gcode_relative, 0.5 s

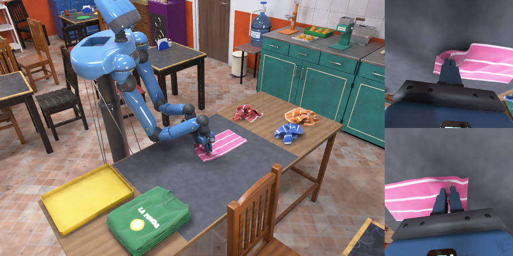R 540 -280 859, 16 2 -99, -77 -62 -14, 12. L 467 -192 863, 22 -22 -95, 78 62 4, 2. Base. Camera 519 -1696 1981, -4 83 -56, 100 3 -3

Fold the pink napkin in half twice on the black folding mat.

T1 G91 G1 X-5.0 Y-4.8 Z-24.1 A0.6 B3.5 C0.3 S6.9
T2 G91 G1 X-6.2 Y-6.9 Z-29.4 A2.6 B0.5 C0.0 S4.1
